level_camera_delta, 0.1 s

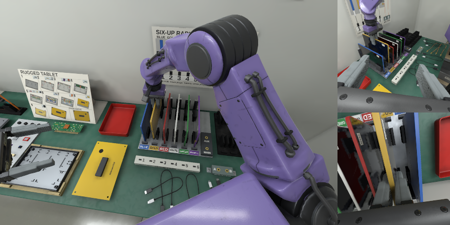R -63 524 452, 0 100 0, -99 0 13, 12. L -327 342 156, 82 33 46, 42 17 -89, 94. Base. Head -21 52. Camera 1527, 0 79 61, 100 0 0

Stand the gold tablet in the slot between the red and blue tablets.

R501533502500500500488 L500500500 B500500500
